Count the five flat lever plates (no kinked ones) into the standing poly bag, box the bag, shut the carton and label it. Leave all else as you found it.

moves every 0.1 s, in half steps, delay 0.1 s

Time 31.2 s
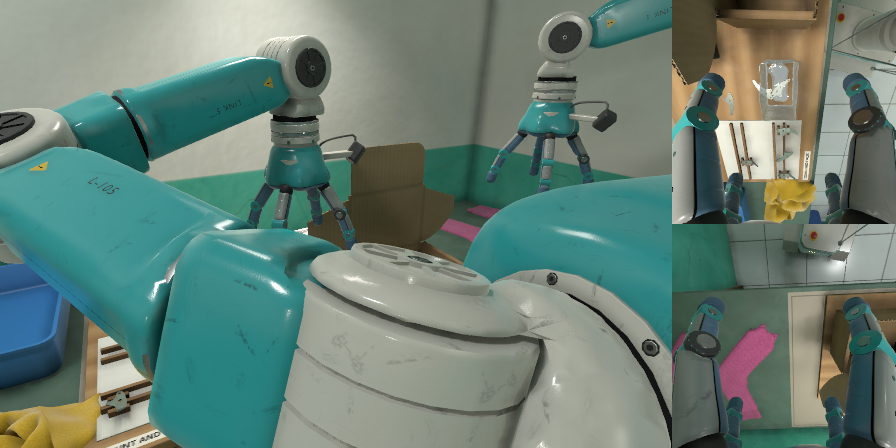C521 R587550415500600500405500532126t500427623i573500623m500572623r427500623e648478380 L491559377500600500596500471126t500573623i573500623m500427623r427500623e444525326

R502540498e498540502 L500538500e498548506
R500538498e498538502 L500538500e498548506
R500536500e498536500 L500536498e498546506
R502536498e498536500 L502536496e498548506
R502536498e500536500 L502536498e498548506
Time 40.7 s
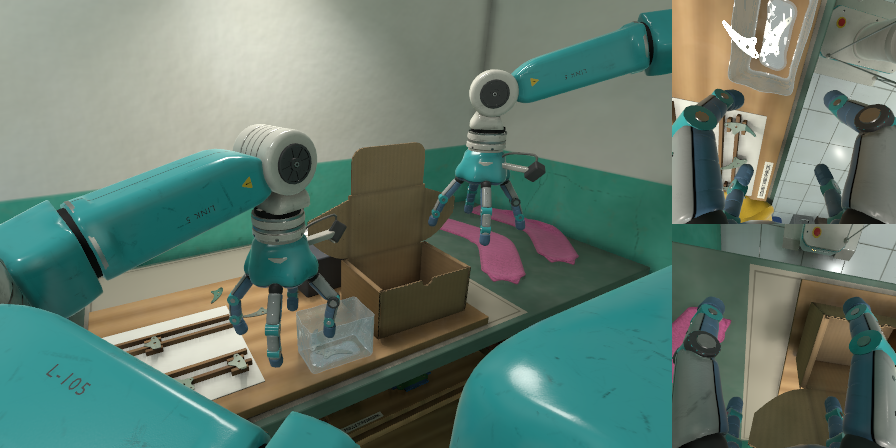C521 R564568415500600500401500512126t500427623i573500623m500573623r427500623e630495393 L487580357500600500600500494095t500554623i554500623m500446623r445500623e442543303

hold
hold
hold
hold
R500496498
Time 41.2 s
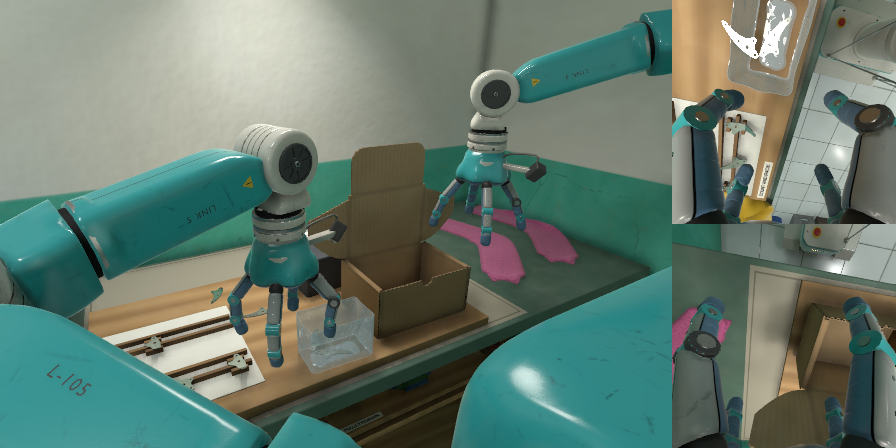C521 R563568415500600500401500512126t500427623i573500623m500573623r427500623e630495393 L487580357500600500600500494095t500554623i554500623m500446623r445500623e442543303

hold
B500500500
Lt500503501i506500500m500497501r494500500
Lt500508501i520500497m500492501r481500498
Lt500511501i530500492m500486501r471500493
Lt500514500i530500489m500486500r471500490
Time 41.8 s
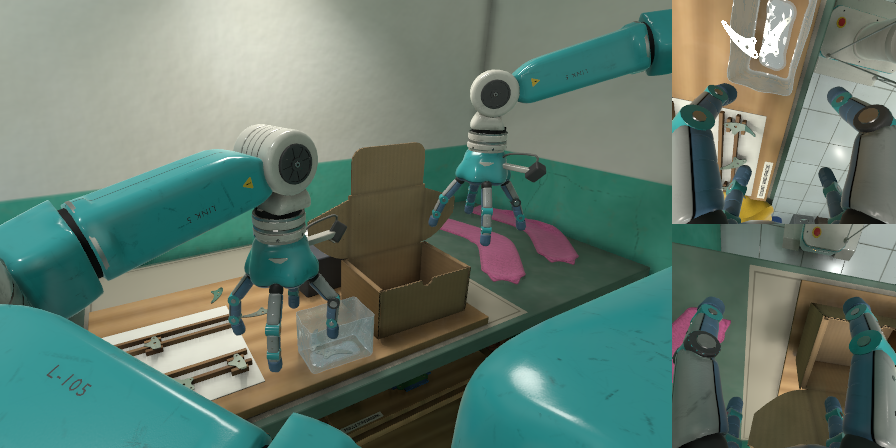C521 R563568415500600500401500512126t500427623i573500623m500573623r427500623e630495393 L487580357500600500600500494107t500560624i567500623m500440624r434500623e442543303

Li524500487m500490499r476500488
Lt500506499r486500490
Li506500495r493500494
Li503500498
R500498496500498500500t500504500i496500500m500497500r504500500 L500496500t500497500m500503500
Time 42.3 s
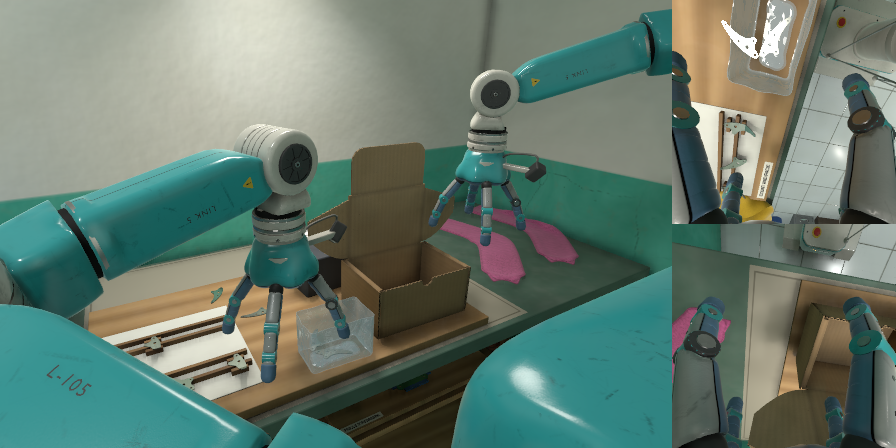C521 R563568415500600500401500512126t500427623i573500623m500573623r427500623e630495393 L487580357500600500600500494126t500572623i595500609m500428623r405500609e442543303

R485498483500488502500t500505500i495500500m500495500r505500500 L489496517502490502500t500488500m500512500
R466498469502476504500i495500500m500495500r505500500 L477496536504478502500r499500500
R449496458502466506500t500502500i496500501m500496501r504500501 L467498547506470504500t500490499m500510499
R440496450502460506500t500512502i482500503m500482503r518500503 L462500549508466503500t500493499m500510499
R436496449503458508500t500501501i497500501m500497501r503500501 L460498553508464503500t500494500m500511500
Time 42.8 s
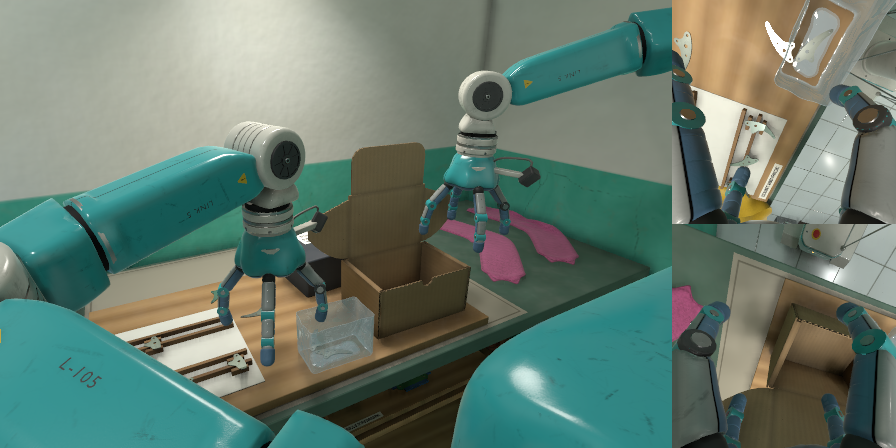C521 R555568408497600501400497491120t500433624i566500624m500566624r434500624e626496392 L482581366498600503599501512104t500559623i597500608m500441623r403500608e443543305

R434496449503456508500t500508502i486500502m500486502r514500502 L458496555508462505500t500495500m500512500
R432496449503454508500t500495499i509500498m500509498r491500498 L458496559508460505500t500494500m500512499
R430496447503454508500t500496498 L458496559508460505500t500493500m500512496
R432498445503456508500 L460498557508460505500t500492500m500512492
R433502443503456508500 L466500557508460505500t500492500m500513490
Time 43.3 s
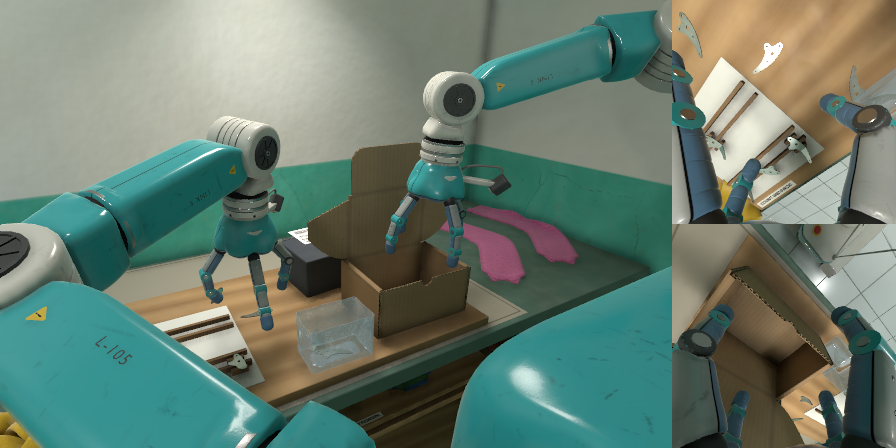C521 R535568394490599500414491450116t500434624i564500624m500564624r436500624e613498391 L470581382492599509588503548076t500549623i596500608m500460621r404500608e446543312

R433504443503456508500 L484508553508460505500t500492497m500512492
R434504445503454508500 L503518546510458505500t500492494m500511495
R436508451503454508500 L519526533510460505500t500490491m500509498
R437512459503458508500 L526530522508464503500t500488491
R441520468502462506500 L527532514506472504500t500489494
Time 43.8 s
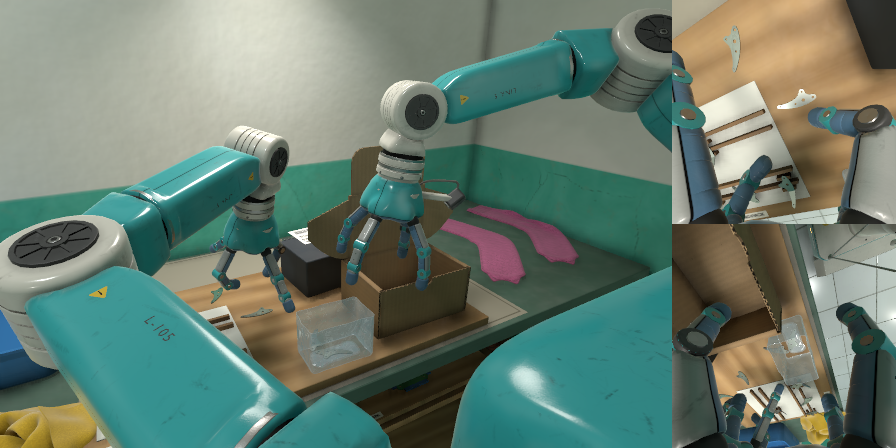C521 R517570379484599497443488419120t500433623i567500624m500567624r433500624e598503388 L469586395484598512563501578045t500534616i596500608m500476611r404500609e452545321

R448524476502466506500 L527532508504478504500t500492497
R459524483500472506500 L520530504502488502500t500495499
R471518488500478504500 L510528503t500496499
R483510493502488502500 L502516500t500505501m500503499
Lt500497500m500501500
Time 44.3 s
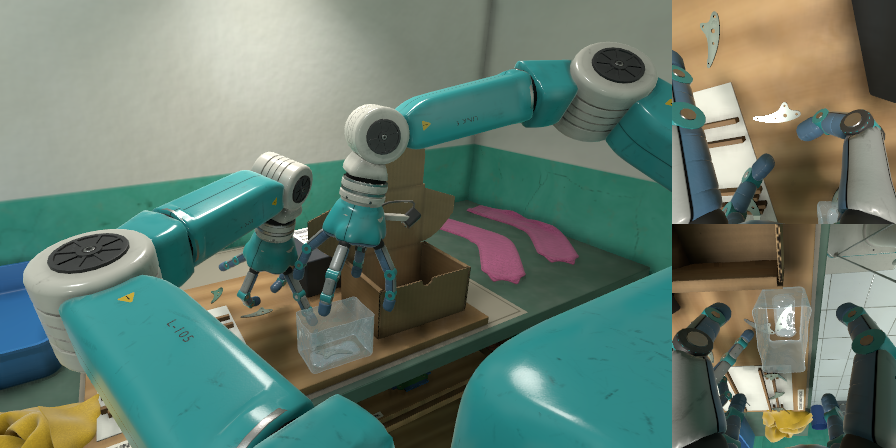C521 R505577374481598493468487406120t500433623i567500624m500567624r433500624e587512386 L473595397480597511552500586032t500523611i596500608m500478611r404500609e455549325

R502496498500500502500 L502496498t500497500
Lm500499501
hold
hold
R500498500
hold
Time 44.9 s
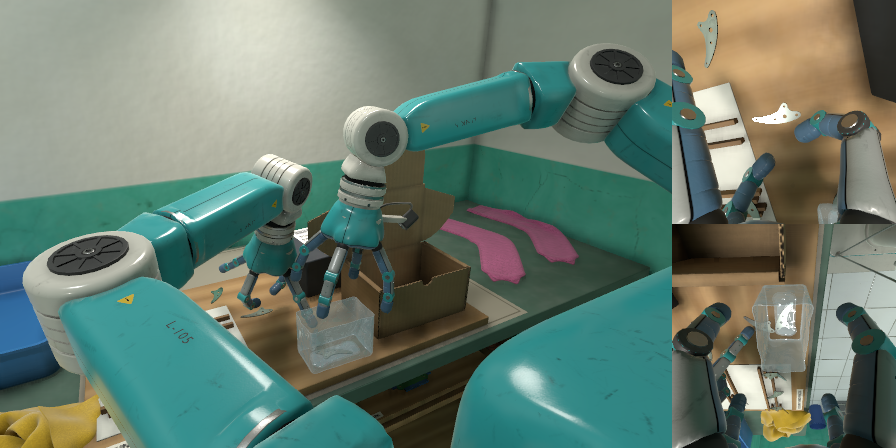C521 R504577374480598493468487406120t500433623i567500624m500567624r433500624e586513386 L473595397480597512552500585029t500522611i596500608m500479611r404500609e454550325

hold
R502498498
hold
hold
R496518496t500509500i494500499m500494499r506500499
R494540494500498500500t500513500i489500499m500489499r511500499
